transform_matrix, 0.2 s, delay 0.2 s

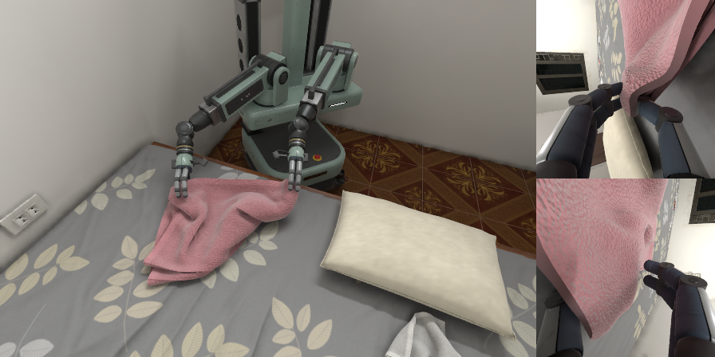R 405 -640 53, 84 -27 -47, 44 -15 88, 48, tips 0 -33 145, 12 32 147, -12 32 147. L 555 -292 100, 82 -46 -34, -30 16 -94, 0, tips 0 8 146, 12 -8 147, -12 -6 147. Camera 1068 -612 775, -63 28 -73, 39 92 1
right matrix: 0.310 0.445 0.840 0.405 0.951 -0.148 -0.273 -0.640 0.003 0.883 -0.469 0.053; gripper: 0.048; thumb: 0.000 -0.033 0.145; index: 0.012 0.032 0.147; middle: -0.012 0.032 0.147
left matrix: -0.487 -0.296 0.822 0.555 -0.873 0.163 -0.459 -0.292 0.002 -0.941 -0.338 0.100; gripper: 0.000; thumb: 0.000 0.008 0.146; index: 0.012 -0.008 0.147; middle: -0.012 -0.006 0.147

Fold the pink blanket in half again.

right matrix: 0.310 0.445 0.840 0.402 0.951 -0.148 -0.273 -0.639 0.003 0.883 -0.469 0.049; gripper: 0.035; thumb: 0.000 -0.026 0.145; index: 0.012 0.025 0.147; middle: -0.012 0.025 0.147
left matrix: -0.486 -0.296 0.822 0.555 -0.874 0.163 -0.458 -0.291 0.001 -0.941 -0.338 0.100; thumb: 0.000 -0.022 0.127; index: 0.012 0.014 0.135; middle: -0.012 0.017 0.134
